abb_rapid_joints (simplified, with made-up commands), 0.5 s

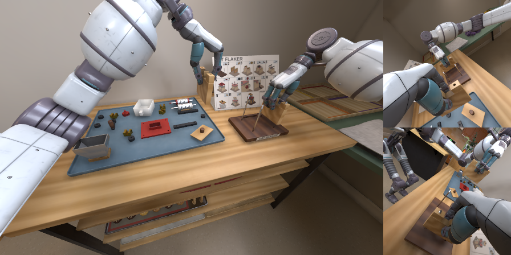R joints 114 61 -59 79 117 -101 -75, 734 -436 122, 1 0 -100, -16 99 0, 12, tips 22 40 153, 29 72 154, 6 72 154. L joints 117 15 -47 91 87 -94 -11, 719 -108 252, 0 0 -100, -14 99 0, 12, tips 20 -41 153, 28 -73 154, 5 -73 155. Torso joints 281. Camera 263 -9 402, 78 -8 -62, -11 -99 0
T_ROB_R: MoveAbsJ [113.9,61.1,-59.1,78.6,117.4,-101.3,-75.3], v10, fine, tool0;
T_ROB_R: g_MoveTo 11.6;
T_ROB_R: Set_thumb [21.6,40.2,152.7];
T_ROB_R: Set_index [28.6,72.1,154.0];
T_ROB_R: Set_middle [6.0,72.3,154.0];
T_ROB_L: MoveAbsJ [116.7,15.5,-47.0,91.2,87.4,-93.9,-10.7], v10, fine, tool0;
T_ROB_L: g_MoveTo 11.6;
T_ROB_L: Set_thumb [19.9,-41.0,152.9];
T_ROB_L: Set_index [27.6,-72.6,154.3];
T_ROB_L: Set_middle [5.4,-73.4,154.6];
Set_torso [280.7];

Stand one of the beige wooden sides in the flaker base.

T_ROB_R: MoveAbsJ [112.7,61.4,-59.1,79.1,117.1,-100.4,-75.8], v30, fine, tool0;
T_ROB_R: g_MoveTo 0.5;
T_ROB_R: Set_thumb [25.5,71.3,140.7];
T_ROB_R: Set_index [28.9,50.4,145.1];
T_ROB_R: Set_middle [6.7,61.9,149.4];
T_ROB_L: g_MoveTo 0.3;
T_ROB_L: Set_thumb [22.0,-72.9,140.0];
T_ROB_L: Set_index [28.9,-48.1,143.5];
T_ROB_L: Set_middle [6.1,-63.7,150.5];
